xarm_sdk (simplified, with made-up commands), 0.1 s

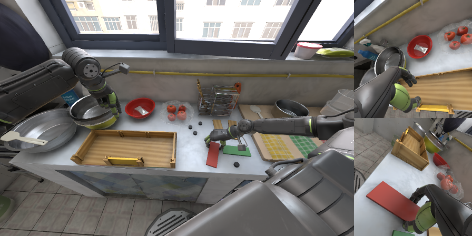R 337 -379 16, 0 1 -100, 69 72 1, 51, tips 15 8 125, 23 74 125, 6 74 125, -10 40 60, -21 39 54. L 538 40 270, -31 1 -95, -95 4 31, 33, tips 15 -23 124, 24 -71 125, 6 -71 125, -10 -40 66, -21 -39 60. Base. Head -25 45. Camera 96 -37 612, 64 -30 -71, -42 -91 0
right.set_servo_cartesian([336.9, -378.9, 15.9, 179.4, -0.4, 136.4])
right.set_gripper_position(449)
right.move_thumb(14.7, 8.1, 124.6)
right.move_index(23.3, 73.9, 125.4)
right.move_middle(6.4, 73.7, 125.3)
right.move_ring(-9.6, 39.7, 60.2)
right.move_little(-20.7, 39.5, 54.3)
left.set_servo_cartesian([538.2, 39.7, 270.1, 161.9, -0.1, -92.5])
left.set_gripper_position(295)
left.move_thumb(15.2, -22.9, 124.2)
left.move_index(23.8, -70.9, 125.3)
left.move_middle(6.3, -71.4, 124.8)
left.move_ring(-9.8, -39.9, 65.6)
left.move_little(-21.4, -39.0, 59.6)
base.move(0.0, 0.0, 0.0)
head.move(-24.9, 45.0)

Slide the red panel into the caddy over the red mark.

right.set_servo_cartesian([337.4, -378.5, 23.5, 179.2, -0.3, 136.4])
right.set_gripper_position(316)
right.move_thumb(15.1, 19.9, 124.4)
right.move_index(22.7, 68.3, 124.5)
right.move_middle(6.3, 69.1, 124.3)
right.move_ring(-9.7, 39.9, 58.3)
right.move_little(-20.6, 39.4, 53.1)
left.set_servo_cartesian([538.0, 40.2, 270.4, 161.9, -0.1, -92.5])
left.set_gripper_position(298)
left.move_thumb(15.2, -23.0, 124.2)
left.move_index(23.7, -71.8, 125.1)
left.move_ring(-9.8, -40.0, 65.8)
left.move_little(-20.9, -39.1, 59.0)
